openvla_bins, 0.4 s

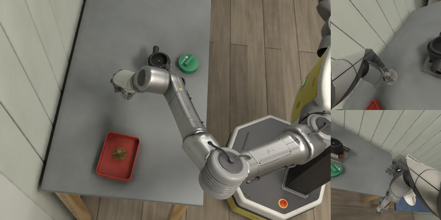R 228 -461 1380, -6 45 89, -92 -37 12, 104, tips 9 -10 133, 25 112 135, 7 113 135, -11 113 131. L -134 -65 1292, -7 45 89, 83 52 -20, 2, tips 17 -39 134, 17 -65 135, 7 -48 68, -11 -46 60. Base. Camera 1245, 6 -45 -89

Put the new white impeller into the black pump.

128 128 128 128 128 128 255 128 128 128 128 128 128 128 128 128 128 128 128 183 58 151 126 131 133 0 128 128 128 128 128 128 128 128 128 128 128 128 128 128 128
